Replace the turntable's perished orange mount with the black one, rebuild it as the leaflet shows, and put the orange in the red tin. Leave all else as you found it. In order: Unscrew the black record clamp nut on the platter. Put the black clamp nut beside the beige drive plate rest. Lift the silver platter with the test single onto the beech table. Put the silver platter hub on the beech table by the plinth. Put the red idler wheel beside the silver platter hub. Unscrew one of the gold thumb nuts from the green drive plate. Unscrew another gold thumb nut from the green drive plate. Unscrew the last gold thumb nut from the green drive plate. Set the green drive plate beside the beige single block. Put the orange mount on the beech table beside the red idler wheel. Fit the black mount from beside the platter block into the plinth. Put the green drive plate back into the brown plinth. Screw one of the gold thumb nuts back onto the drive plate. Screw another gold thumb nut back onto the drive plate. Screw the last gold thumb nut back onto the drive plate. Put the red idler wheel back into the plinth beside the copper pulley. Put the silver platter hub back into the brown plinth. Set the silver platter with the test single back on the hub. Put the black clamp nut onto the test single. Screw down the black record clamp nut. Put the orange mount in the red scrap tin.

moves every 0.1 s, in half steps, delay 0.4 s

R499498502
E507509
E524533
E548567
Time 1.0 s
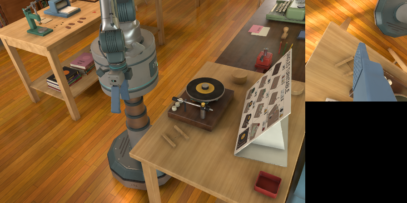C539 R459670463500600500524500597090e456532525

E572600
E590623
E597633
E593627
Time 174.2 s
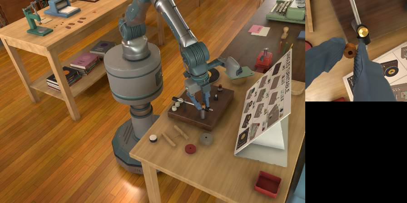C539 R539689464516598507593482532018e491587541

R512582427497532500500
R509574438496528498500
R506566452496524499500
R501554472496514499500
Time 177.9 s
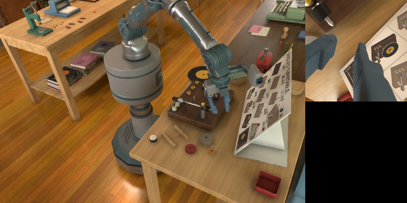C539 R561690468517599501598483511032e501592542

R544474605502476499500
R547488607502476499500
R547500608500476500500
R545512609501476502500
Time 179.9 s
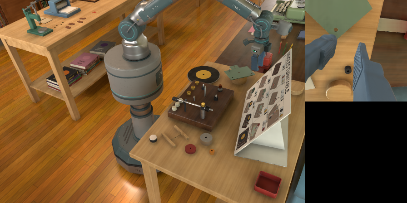C539 R623702549510599513567484572032e534596576

R534538483
R515538491
R502520496
hold
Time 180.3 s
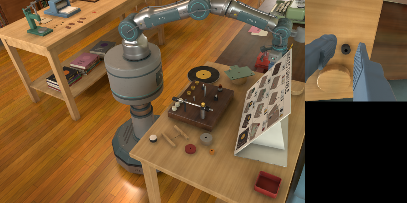C539 R641709542510599513567483572032e547623570

hold
hold
hold
hold
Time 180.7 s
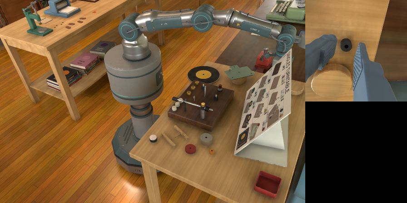C539 R644716540511599513567483572032e550637568

R494498502
hold
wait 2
R498508502
R498518502
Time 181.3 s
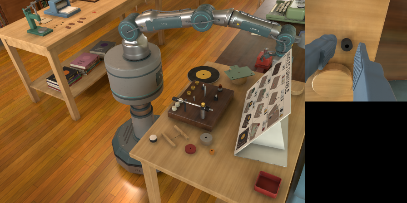C539 R644716539511599513567483572032e550636568

R498524504
R498518504500498498496
R498512504
R496506500500500500492
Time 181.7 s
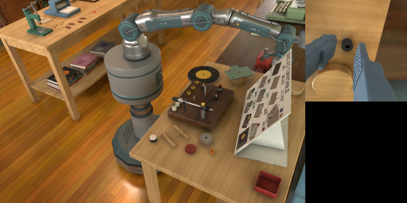C539 R644716539512599513567483572032e550637568

R494502500
R494500500500500500490
R494498500
R494500500
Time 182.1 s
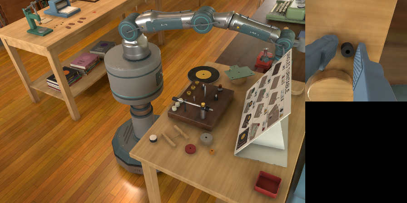C539 R644721539512598513566482573028e550639568

hold
R494500500498500500494
hold
R494500502
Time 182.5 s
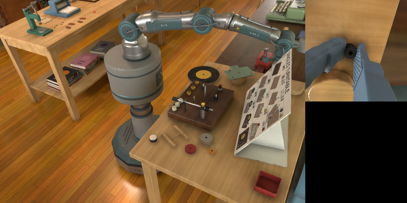C539 R644722539512598513566482573018e551640568

hold
hold
R494494502
R492482504
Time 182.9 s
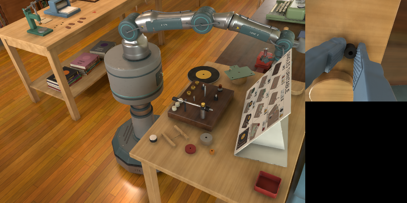C539 R644722539512598513566483573018e550639568

R481454513
R468426524500498500500
R450414535500494500500
R436418539500492500500
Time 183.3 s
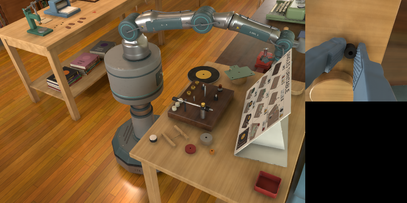C539 R644721539512599513566483573018e550639568

R422422530500494502500
R411428514502494502500
R404442490502494502500
R402452471
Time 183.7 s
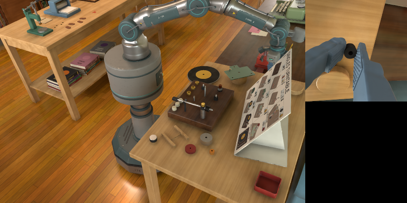C539 R636707544512598513564483575018e545619571

R403458461502496502500
R403460456500496502500
R402462454500496502500
R402464453
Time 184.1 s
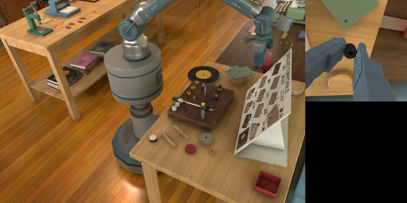C539 R617694545512598513561482577018e532595574

R400472454500496502500
R398482454
R396494453500496504500
R399502453
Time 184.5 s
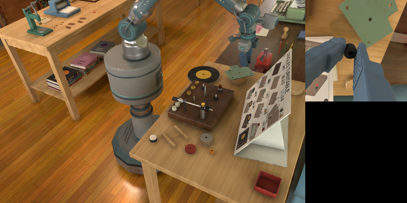C539 R594685534512598514559482579018e514580572

R399514454500496502500
R400524454
R400532456500498502500
R402534456500496502500
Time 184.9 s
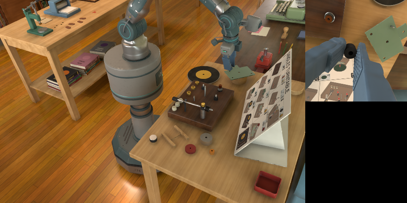C539 R575683525511598514557482580018e505574570

R402534456
R404534457498498502500
R419534463500498502500
R440536473500498502500
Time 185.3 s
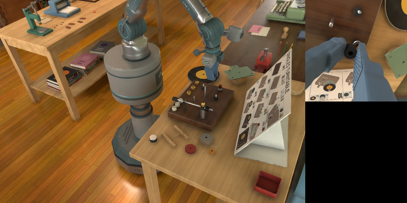C539 R554689516510598515555482581018e496572566

R468538486
R486538497
R496524501
hold
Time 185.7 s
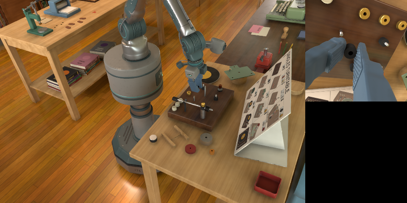C539 R536697507510598515554482582018e490573560

R500496502
hold
hold
hold
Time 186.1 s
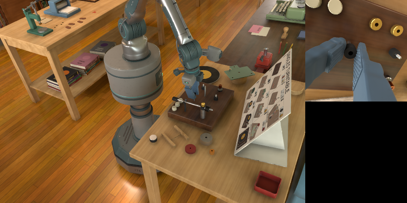C539 R533704505509598515553483583018e490575556

hold
R502498502
hold
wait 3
R497498503
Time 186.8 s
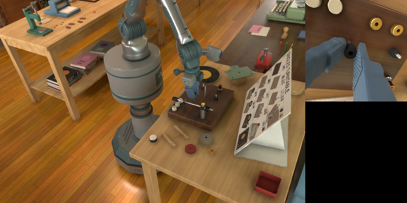C539 R533704505509598515553483583018e490575556

R497506503
R497512503
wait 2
R500496502
R498490502
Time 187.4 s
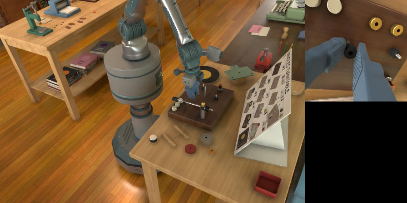C539 R533704506509598515553483583018e491576555

R498488502
hold
R499496504
hold
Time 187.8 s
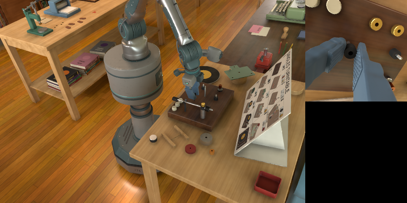C539 R533704505509598515553483583018e491576555

hold
R500498502
R500500502
R500506502
R500510502
R500508502
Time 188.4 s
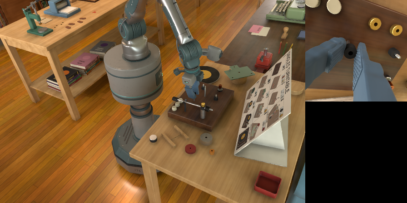C539 R533704506509598515554483583018e490575556

hold
hold
hold
R500508502
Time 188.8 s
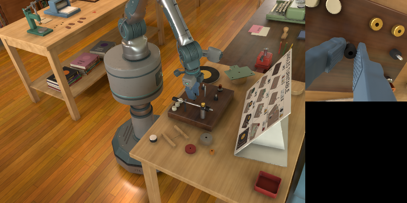C539 R533705506509598515553482583018e491576555

R499520504
R499526504
R498524502
R498514502
hold
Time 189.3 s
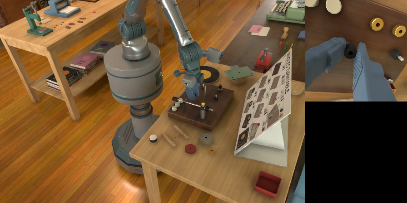C539 R533706506509598515553483583018e491577554

hold
R499496504500498500514
R501494504500498500510
R501492504
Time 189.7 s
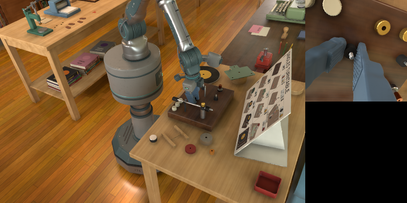C539 R533712506509598515554482583018e493579552

R499488504
R499466504
R501442504498502500500
R511422513498504500500
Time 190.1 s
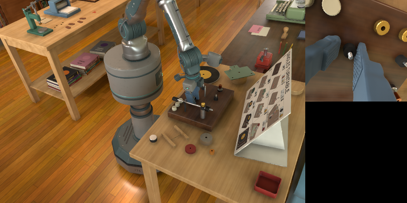C539 R534711506509598515553483583028e493579553

R525416524500508502527
R549442548497516503500
R571474567495524503500
R585494579495528503500
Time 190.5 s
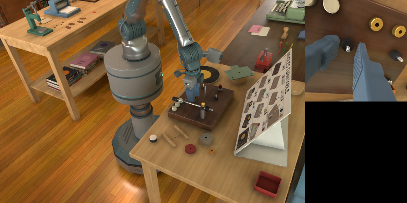C539 R534705506509599514553483583028e491576556

R585498580497530503500
R581502579497530503500
R582506578495528503500
R582512580495528503500
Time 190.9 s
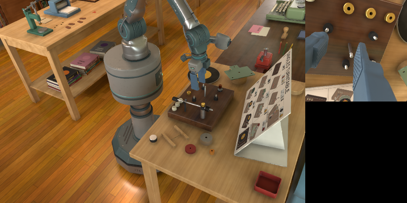C539 R544693515509599511563486577055e491570567

R581514580497528504500
R581514579497528503500
R583514580497528503500
R582516582497528503500
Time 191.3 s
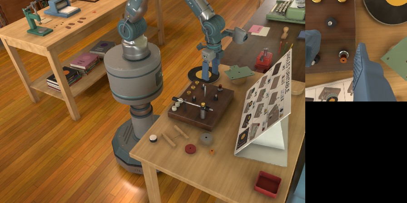C539 R562694532507600506578491561055e500570575

R580516581497528503500
R578514577499528504500
R569516568499524502500
R546530546500516500500
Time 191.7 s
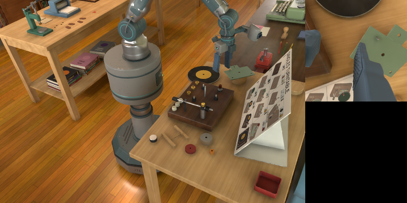C539 R582698551503600502591497541055e514575583

R521538522500508500500
R505526505
hold
hold
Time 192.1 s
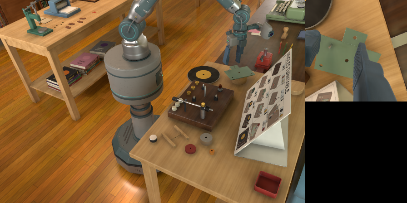C539 R597701565500600500597500525055e523581588

hold
hold
hold
R498498500
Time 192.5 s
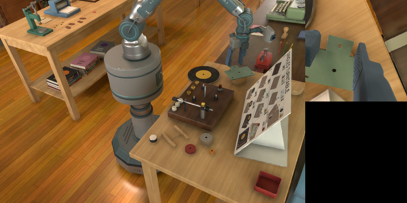C539 R600707568499600500598501521055e527584588

R496498499
hold
R498498500
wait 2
R498508501
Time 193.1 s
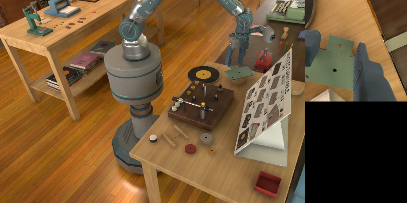C539 R599707567500600500598500521055e527584588

R498518501500498500500
R498524501
R498522501500500498495
R494514500
R492506498498500500480
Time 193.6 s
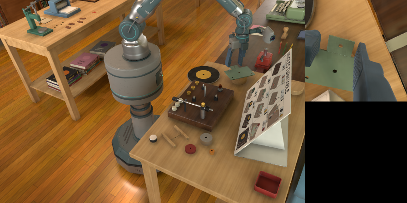C539 R599709567499600500598501522055e528585588

R492500498
R494500501
hold
hold
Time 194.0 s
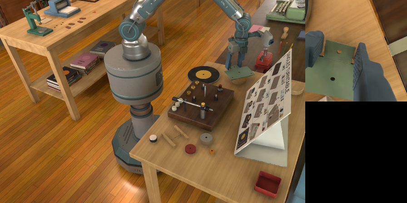C539 R599713567500600500598500522043e529586587

R496494501
R494484499502502500500
R491458487500510500500
R484438474500524500500
R466444446500552500500
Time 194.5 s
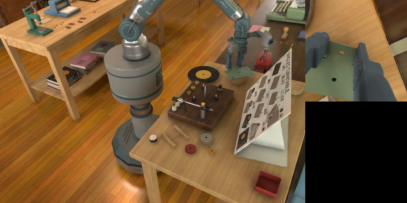C539 R598713567500600499598500522043e529586588

R450466422500576500500
R443480408498586500500
R442480406498588500500
R443478408499588503500
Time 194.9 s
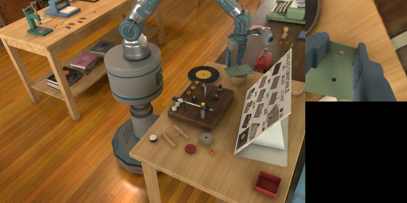C539 R596706564500600500599500514043e524582587

R441478407499588503500
R442480409497590502500
R442478408497590503500
R441480410498588503500
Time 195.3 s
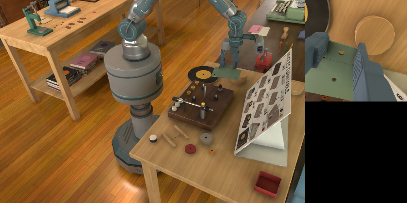C539 R585700546501600501589499454043e516578579

R439484408499588502500
R441486410498590501500
R442486412498586502500
R452488424498574502500
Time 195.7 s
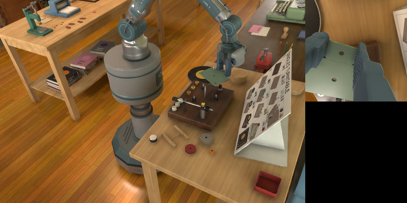C539 R573696526501600501541500409043e509577571

R461494439500560502500
R476512464499538503500
R486526485499516503500
R496520498498504501500
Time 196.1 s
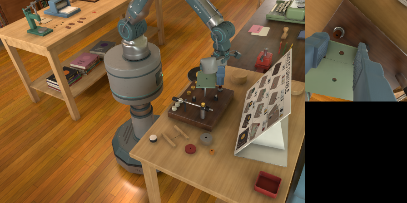C539 R561694506501600500476500403043e503577563

hold
hold
hold
hold
